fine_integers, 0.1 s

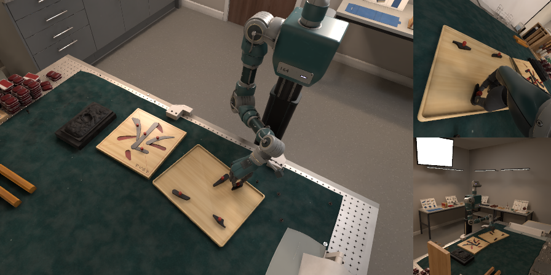R 441 5 833, 4 -3 -100, 77 -63 5, 4, tips 15 33 125, 15 61 126, 7 43 74, -10 40 66, -21 39 59. Base. Camera 1005 107 1811, -56 -26 -78, -50 86 7
44081,544,83304,27973,13255,431,422,1498,3324,12463,1533,6147,12561,663,4345,7367,-969,3994,6593,-2100,3908,5948,0,0,0

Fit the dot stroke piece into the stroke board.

44077,522,83260,27977,13260,424,0,1498,3824,12463,1633,5547,12561,658,4369,7330,-973,3999,6591,-2105,3873,5959,3,-16,0
